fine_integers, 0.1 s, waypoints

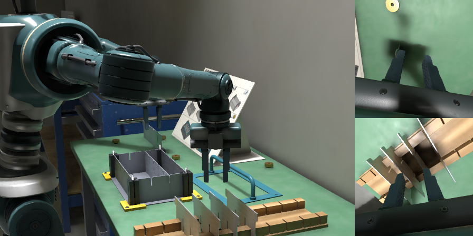R 324 -406 137, 0 0 -100, 85 -53 0, 32. L 460 205 111, 0 0 -100, -97 23 0, 32. Base. Camera -262 -1315 529, 46 86 -23, 88 -48 -3
32364,-40593,13744,27509,15149,11,3204,46036,20450,11055,19456,-24639,26,3163,0,0,0

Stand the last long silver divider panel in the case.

32696,-41293,12731,26236,17256,0,3204,48284,25536,10748,19778,-24397,-25,3163,6,4,4
